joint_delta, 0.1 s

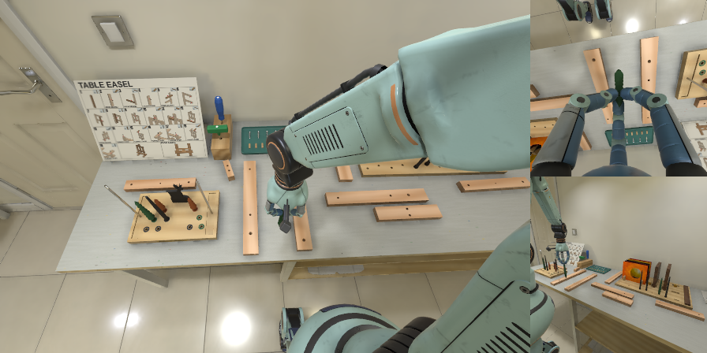R joints -31 8 131 -5 36 -22, 293 176 198, 0 0 -100, 55 84 0, 6, tips 0 -10 146, 10 6 146, -10 5 146. Torso joints 302. Base. Camera 40 213 742, 54 3 -84, 5 -100 0

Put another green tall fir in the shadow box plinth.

R419518476500510580494t500515492i480491487m518488487 B500500500
